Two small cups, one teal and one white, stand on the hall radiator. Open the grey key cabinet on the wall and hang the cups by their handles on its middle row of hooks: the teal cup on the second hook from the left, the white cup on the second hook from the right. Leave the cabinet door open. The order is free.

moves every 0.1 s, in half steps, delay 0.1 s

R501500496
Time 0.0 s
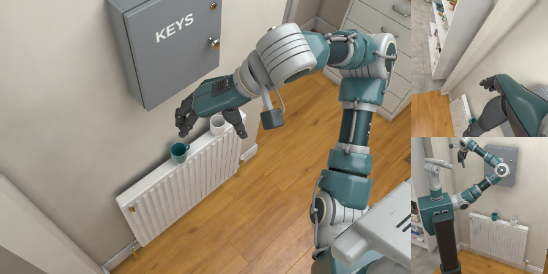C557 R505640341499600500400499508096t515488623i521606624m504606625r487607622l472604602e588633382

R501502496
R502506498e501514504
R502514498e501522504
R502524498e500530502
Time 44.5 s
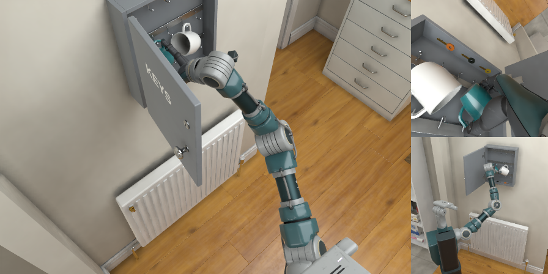C557 R472682432429495570480597486093t515493624i521602625m504601625r487601621l472604602e554724389

R505500493
R517500481
R534500462e512520510
R548502448
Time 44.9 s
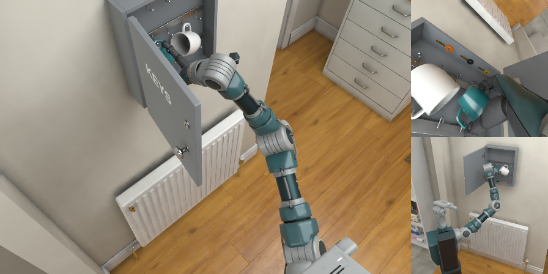C557 R475682429429495570480597486092t515493625i521600625m504601625r487601621l472604602e555725389

R554504445
R562504447
R573504450
R579504451l500499501
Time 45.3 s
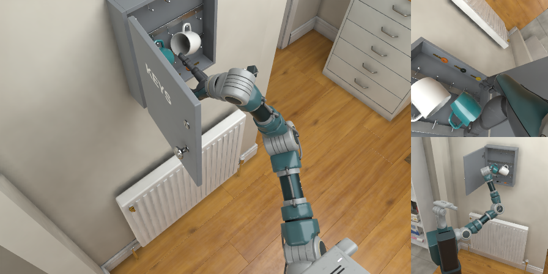C557 R487684418429495570479597487092t515493625i521600625m504601625r487601621l472604602e561729392

R581506452
R563504465l500498502
R532502483l500497502
hold
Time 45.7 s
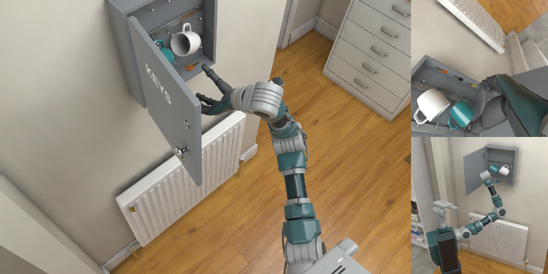C557 R501685410429494570479597487092t515493625i521600625m504601625r487601621l472603603e567733394

hold
hold
hold
hold
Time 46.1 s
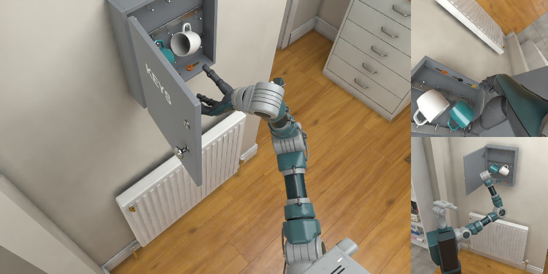C557 R501685410429495570479597486092t515493625i521600625m504601625r487601621l472601604e567733394

hold
hold
hold
hold
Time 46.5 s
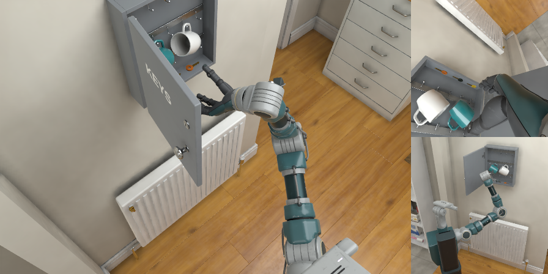C557 R501685410429495570479597486092t515493625i521600625m504601625r487601621l472601604e567733394

hold
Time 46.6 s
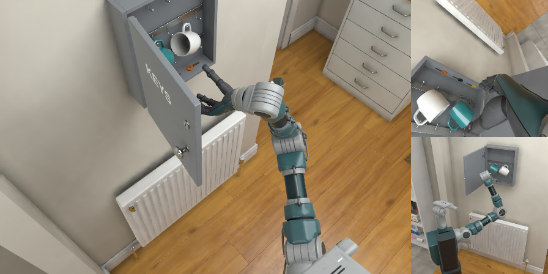C557 R501685410429495570479597486092t515493625i521600625m504601625r487601621l472601604e567733394

hold
hold
hold
hold
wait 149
done
